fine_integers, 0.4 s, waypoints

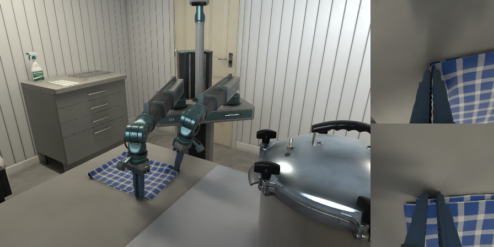R 705 -414 15, 3 -3 -100, -74 -67 0, 12. L 556 -248 25, -19 -20 -96, 71 -70 1, 2. Camera 1536 -403 597, -92 18 -35, 20 98 -1
70454,-41418,1545,28536,-12626,582,1227,55623,-24827,2495,27711,11547,-3925,206

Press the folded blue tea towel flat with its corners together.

70609,-41185,1475,28658,-12824,170,1188,55656,-24829,2418,27701,11543,-3944,0
